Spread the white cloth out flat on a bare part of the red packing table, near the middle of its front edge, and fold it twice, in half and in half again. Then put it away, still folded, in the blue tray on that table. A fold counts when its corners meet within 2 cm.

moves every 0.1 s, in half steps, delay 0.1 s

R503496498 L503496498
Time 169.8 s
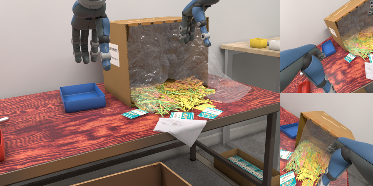C517 R558540578500600500457500590154t526483696i537667699m507668700r478668694e666410548 L459543500500600500543500410154t526517696i537333698m507332700r478331694e515385429

Li499500500m500503500
Li496500500m500531498r500517502
Li493500499m501569477r500566490
L506498498i492500499m503583440r502592454
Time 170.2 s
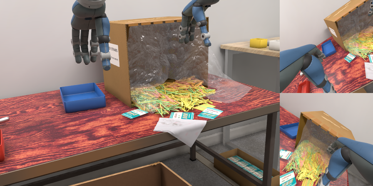C517 R558540578500600500457500590154t526483696i537667699m507668700r478668694e666410548 L459543500501600500543499410138t526517696i533334698m507373693r478362694e515385429

Li494500499m503557434r504575417
Li497500500m502523456r504532430
L504498500
Lm501502490r500499490
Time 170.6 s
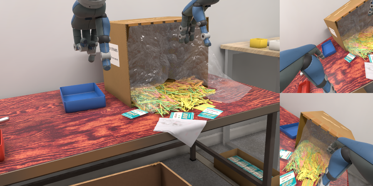C517 R558540578500600500457500590154t526483696i537667699m507668700r478668694e666410548 L459543500500600500543500410110t527518696i527333697m510430626r482436608e515385429

Lm501500493
Ri499500500m500497500 Lr500500499
Ri496500500m500469498r500484502
Ri493500499m501431477r500434490
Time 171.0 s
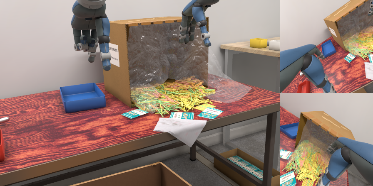C517 R558540578500600500457500590153t526483696i535667698m507657700r478664694e666410548 L459543500501600500543500410110t527518696i527333698m511430620r482435607e515385429

Ri492500499m503417440r502408454
Ri494501499m503442434r504425417
Rm502477456r504468430
Ri499500500
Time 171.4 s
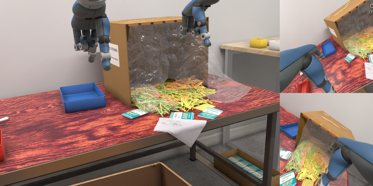C517 R558540578500600500457500590111t526482696i527668697m510571630r481564616e666410548 L459543500501600500543500410110t527518696i527333698m511430620r482435607e515385429

Rm501499491r500500490
Rt500501500i500499500m501500493 Lt500499500
R509500496499498503500t500509502i500491503 L514502500500496500500t500491502i500508502e503508534
R515506490497494507500t500515502i500487502 L528512503500488500500t500485502i500511502e521506570
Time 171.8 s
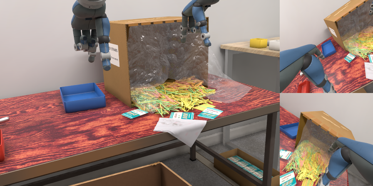C517 R558540578500600500457500590103t526487697i527662699m511570620r481564606e666410548 L460544500501600500544500410102t526513697i527339699m511430620r482435607e515385430

R524512482494488513500t500513501i500483501 L546526508501480502500t500487501i500511501
R533518477492484517500i500489500 L561536513499472503500i499513500
R538522471490480521500i499489500 L573544517499468503500t500497500i499512500
R544526465486478523500i499488500 L580552517498462501500i500512500
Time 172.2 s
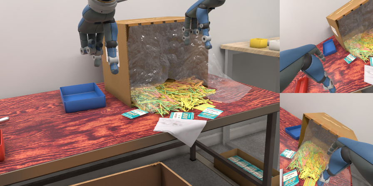C517 R561543575492600496450499587082t527500700i527646700m511570620r481564606e674410552 L468548502500600501555501417083t527500700i526354700m511430620r482435607e528385452

R545528459485476524500t500504498i500489500 L586558516498458501500t500496498i500512500
R547532455483474525500t500511500i500489500 L589562516498456501500t500490500i500512500
R549534454484474527500t500512500i500488500 L593562519498456501500t500488500i500512500
R551536453482472528500t500512500i500489500 L596562519498456501500t500488500i500512500
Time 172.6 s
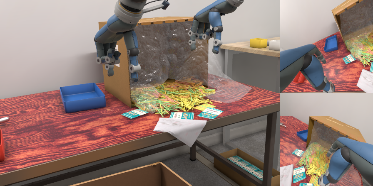C517 R568548568479597487438497579066t527508698i526629700m511570620r481564606e691418563 L482559505500600501574501433066t527492698i526370700m511430620r482435607e547394479

R552536455482472528500t500511500i500488500 L597562521498456501500t500490500i500512500
R550536456482472528500t500511500i501488500 L597562521498456501500t500489500i501512500e637580605
R550536456482472528500t500511500i501488500 L595562522498454501500t500489500i501512500e623572580
R548536457483472530500t500511500i501494500 L596562519498454501500t500490500i501510500e608564561
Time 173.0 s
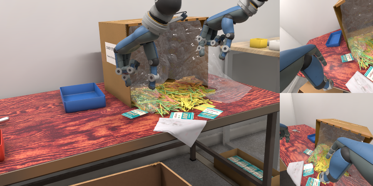C517 R575554559467590473426492566041t527524698i527613700m511570620r481564606e711436574 L499570509499600501591502458042t527476698i527387700m511430620r482435607e570406497

R548534460482474528500t500510500i500496500 L592562517500458500500t500490500i500505500e598558549
R543532463484478527500t500511500 L582556516500464500500t500489500i500503500e585554540
R539528468486480523500t500502500i500497500 L571550514500468500500t500487500e562548529
R534528468488480522500t500508499i501490498m500500497r500501498 L558550513500472500500t500495499i500506499m500500499r500500499e534542523
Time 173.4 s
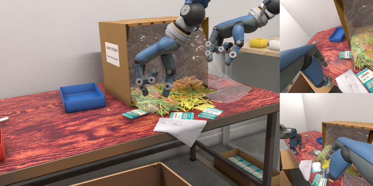C517 R581559553459583463420487558030t527534698i528610700m511570620r481564606e730457578 L511579512497600500597503476028t527464698i528391700m511430620r482435607e586414503

R535530466486478523500t500502500i500499500m499500500r500501500 L547560510499478498500t500497500i500501500m499500500r499500500e506546525
R537532464485476524500t501510499i501494499m500500498r500500498 L535572506501484497500t500496499i500503499r500500499e474554526
R536532467485478524500t500501501i499505501m500500502r500500501 L518580502t501487498i502510498m500500496r500500496e435558525
R534528471488482522500t500501500 L509580499t500499500i500499500m500500501r500500501e406558520
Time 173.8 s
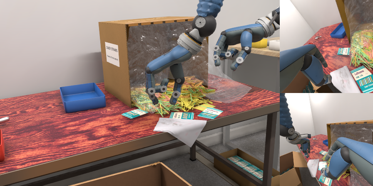C517 R587563547455575451415480548021t527541698i528605699m511570618r481565605e742474576 L517590513498600500599502487017t527457697i529397699m510430618r481435605e584422507

R526524474490486518500 L500570496t500496499i500503499m500500498r500500499e399554513
R519516481493490514500 L500554496t499504501i498493501m500500502r500500502e414542508
Li499495501e444528503
R506502494 L501512497m500500502r500500502
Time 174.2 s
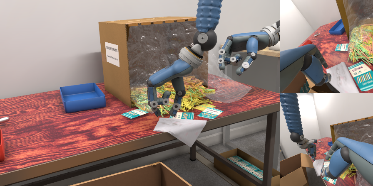C517 R590566543452569445413474543025t527540698i528610700m511570620r481565606e748486573 L518600513498600500599502487019t527457697i528394699m511430619r481435606e571429509

hold
R501498497500500500500
hold
hold
hold
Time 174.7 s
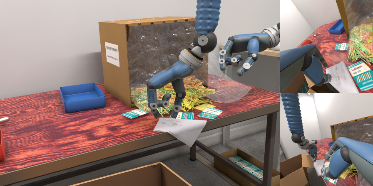C517 R590566543452568445413474543025t527540698i528610700m511570620r481565606e749487573 L518601513498600500599502487021t526458698i528392700m511430620r481435607e569429509

hold
R498494494 L498496494
hold
hold
hold
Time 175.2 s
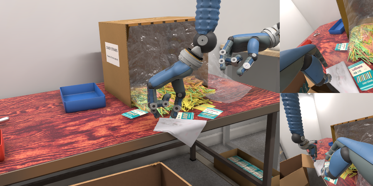C517 R590566543452568445413474543025t527540698i528610700m511570620r481565606e749486573 L518601513498600500599502487021t526458698i528392700m511430620r481435607e569429509

hold
L498514497e475520502
L495532496e449534502
L497542495e439544501
L497542495e443544501
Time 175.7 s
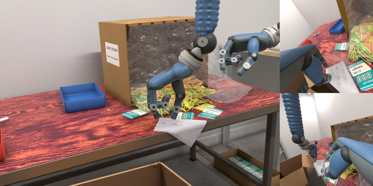C517 R590566543452568445413474543025t527540698i528610700m511570620r481565606e749486573 L517605513498600500599502487021t526458698i528392700m511430620r481435607e563432509

L498536497e453540502
L500530496e457536499
L501520497e468526499
Le480516499
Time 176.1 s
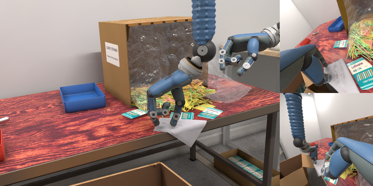C517 R590566543452568445413474543025t527540698i528610700m511570620r481565606e749486573 L517610513498600500599502487021t526458698i528392700m511430620r481435607e556438509

L499502498500500500500
hold
L501500497
Lt501501500
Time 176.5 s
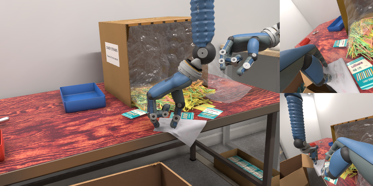C517 R590566543452568445413474543025t527540698i528610700m511570620r481565606e749486573 L517611513498600500599502487021t526458698i528392700m511430620r481435607e555438508

hold
Lt501501501
Lt500496500i500504500
hold
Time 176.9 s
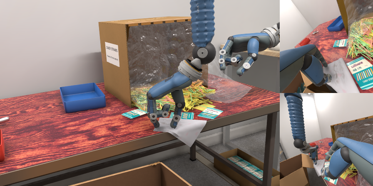C517 R590566543452568445413474543025t527540698i528610700m511570620r481565606e749486573 L517611513498600500599502487021t526458698i528392700m511430620r481435607e555438508

Lt500495500i500504500
Li500504500
Lt500496500i500504500
Lt500495500i500505500
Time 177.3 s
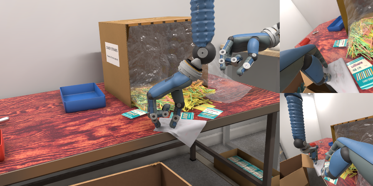C517 R590566543452568445413474543025t527540698i528610700m511570620r481565606e749486573 L517611513498600500599502487015t526455698i528397700m511430620r481435607e555438508

Li501505500
Lt501495500i501505500
Lt501495500i501505500
Lt500494500i500505500
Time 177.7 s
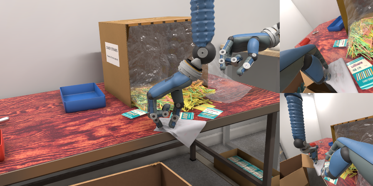C517 R590566543452568445413474543025t527540698i528610700m511570620r481565606e749486573 L517611513498600500599502487007t526450698i529404700m511430620r481435607e555438508

Lt500494500i500505500
Lt500494499i500505500
Lt500494499i500505500
Lt500494500i500505500
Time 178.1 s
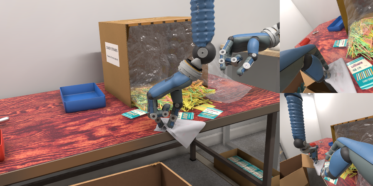C517 R590566543452568445413474543025t527540698i528610700m511570620r481565606e749486573 L517611513498600500599502487000t526444698i530409700m511430620r481435607e555438508

Li501506500
Lt501495500i501506500
Lt500493500i501507499
Lt500497499i500504499
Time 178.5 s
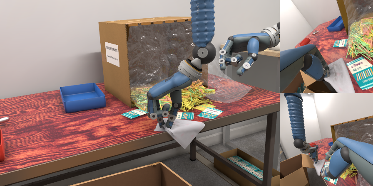C517 R590566543452568445413474543025t527540698i528610700m511570620r481565606e749486573 L517611513498600500599502487000t526441699i530414701m511430620r481435607e555438508

Lt501493498i501507498m500500498r500500498
Lt501491497i502510497m500501495r500500495
Lm500501495
Lm500500495r500500495
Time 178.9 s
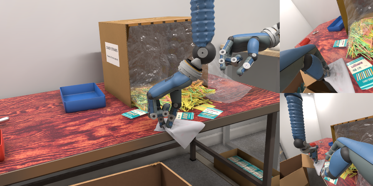C517 R590566543452568445413474543025t527540698i528610700m511570620r481565606e749486573 L517611513498600500599502487000t526441699i531415701m511431615r481435602e555438508

Lm500500495r500500495
Lm500500495r500499495
Lm500500495r500499496
Lm500500495r500499496
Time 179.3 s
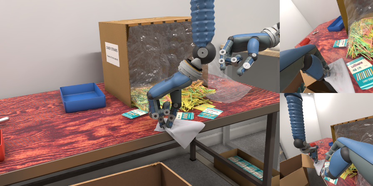C517 R590566543452568445413474543025t527540698i528610700m511570620r481565606e749486573 L517611513498600500599502487000t526441699i531415701m511431609r481434596e555438508

L499498498m500499496r500499497
L499484498m500498497r500498498
L499468498
L501452497r500499499
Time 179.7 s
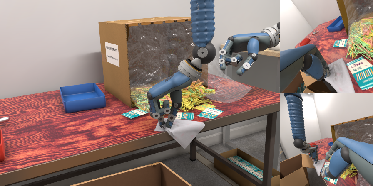C517 R590566543452568445413474543025t527540698i528610700m511570620r481565606e749486573 L517610513498600500599502487000t526441699i531415701m511429604r481433593e555436508

L501444497
L500446496
L501452497
L499466498
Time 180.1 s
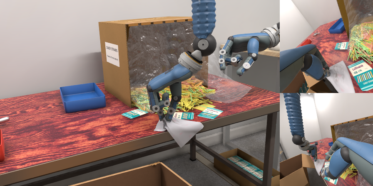C517 R590566543452568444413474543025t527540698i528610700m511570620r481565606e749486573 L517601513498600500599502487000t526441699i531415701m511429604r481432592e557428506

hold
hold
hold
hold
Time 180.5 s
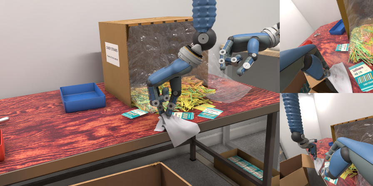C517 R590566543452568445413474543025t527540698i528610700m511570620r481565606e749486573 L517598513498600500599502487000t526441699i531415701m511429604r481432592e558425505

hold
R495498496 L500490496500506500500
R490500495 L500482496499514503500
R484502494498498501500 L498472497498524504500
R483502492 L498464497496532505500
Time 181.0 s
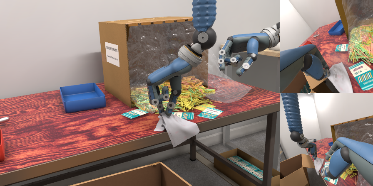C517 R589566542452568444413474542025t527540698i528610700m511570620r481565606e747487573 L517596513497600499598503481000t526441699i531415701m511429604r481432592e558424504

R483502492 L496458498497538507500
R484502494498500501500 L497454495497542507500
R484504494 L497452495497544507500
R484504494 L497450495497546507500
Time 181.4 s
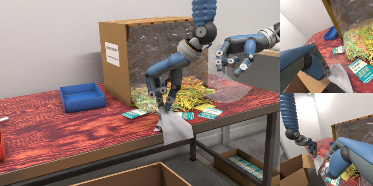C517 R586567542452567443413474542025t527540698i528610700m511570620r481565606e745489574 L516588512492600498589506456000t527441699i531415701m511429604r481432592e556418501

R480504491498500501500 L500452496496546505500
R477504491 L498450497497546507500
R475504490497500502500 L497452495497544507500
R473506491 L497450495497546507500
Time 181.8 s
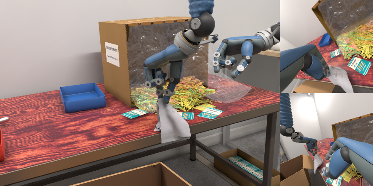C517 R582568540452566442413474542025t527540698i528610700m511570620r481565606e741491574 L515581512488599499574508433000t527441699i531415701m511429604r481432592e553411496

R475506490 L498450497497546507500
R475506490498500501500 L500450496497546507500
R476506492498500501500 L500450496495544508500
R474506493 L501452494495544508500
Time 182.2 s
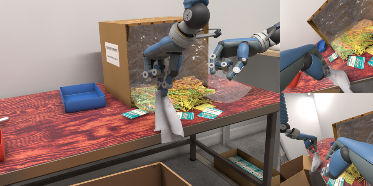C517 R577570539452565441413474542025t527540698i528610700m511570620r481565606e737494574 L515573512483599500553509416000t527440699i531415701m511429604r481432592e550404489

R475506490497500502500 L501450494495544508500
R473506491 L506452494497544509500
R473506491 L507452496498544511500
R473504491499500503500 L509452496498544511500
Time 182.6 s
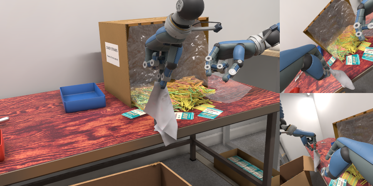C517 R573571538452563439413474542025t527540698i528610700m511570620r481565606e733497574 L515566512478598503533510406000t527440699i531414701m511429604r481432592e548397483

R474506493498500501500 L514454496497544514500
R475506490497500502500 L517454496497544514500
R475506490 L519454497498544516500
R476506492 L519454497498542516500
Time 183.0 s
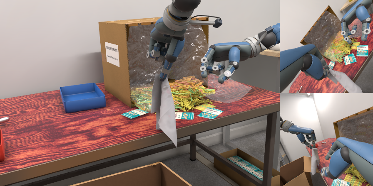C517 R569573537452562438413474542025t527540698i528610700m511570620r481565606e728499574 L517558512472596508507510401000t527440699i531414701m511429604r481432592e549391477

R474504493497500502500 L518454495498542516500
R475504490 L518454495498542516500
R475506490 L518454495499542517500
R475506490498502501500 L518456495499544517500
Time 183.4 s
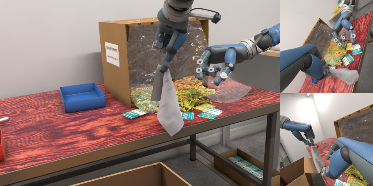C517 R563574535452561437413474542025t527540698i528610700m511570620r481565606e724502574 L520550512464592516478508403000t527440699i531414701m511429604r481432592e552385472

R475506490498500501500 L518456495496544517500
R474506493497500502500 L518456495496544517500
R474504493 L517458496497542514500
R475506490 L514460496499542513500
